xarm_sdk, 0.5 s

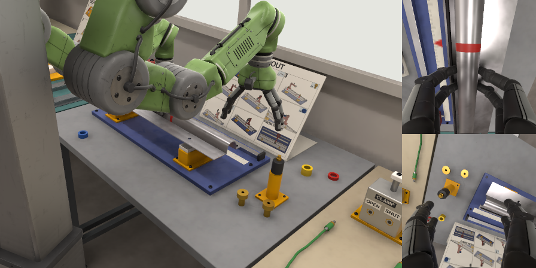R 429 -322 233, 0 0 -100, 0 100 0, 126, tips 18 -74 147, 18 74 147, -18 74 147, -18 -74 147. L 577 12 122, -1 0 -100, -91 42 1, 33, tips 18 22 146, 18 -28 146, -18 -28 146, -18 22 146. Base. Camera -483 -514 693, 82 30 -49, 37 -93 5
right.set_servo_cartesian([429.1, -322.4, 233.5, 180.0, -0.2, -180.0])
right.set_gripper_position(850)
right.move_thumb(18.4, -73.8, 146.7)
right.move_index(18.4, 73.6, 146.7)
right.move_middle(-18.4, 73.6, 146.7)
right.move_ring(-18.4, -73.6, 146.7)
left.set_servo_cartesian([576.7, 12.4, 121.6, 179.6, -0.1, -114.8])
left.set_gripper_position(226)
left.move_thumb(18.4, 21.9, 145.5)
left.move_index(18.4, -27.6, 145.8)
left.move_middle(-18.4, -27.7, 145.8)
left.move_ring(-18.4, 21.8, 145.9)
base.move(0.0, 0.0, 0.0)

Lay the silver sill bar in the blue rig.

right.set_servo_cartesian([428.1, -322.3, 234.0, 180.0, -0.1, -180.0])
left.set_servo_cartesian([572.6, 13.0, 114.7, 179.4, -0.2, -114.8])
left.set_gripper_position(126)
left.move_thumb(18.4, -7.0, 131.1)
left.move_index(18.4, 16.0, 124.1)
left.move_middle(-18.4, 15.7, 124.1)
left.move_ring(-18.4, -20.2, 122.7)
base.move(0.1, 0.0, 0.0)
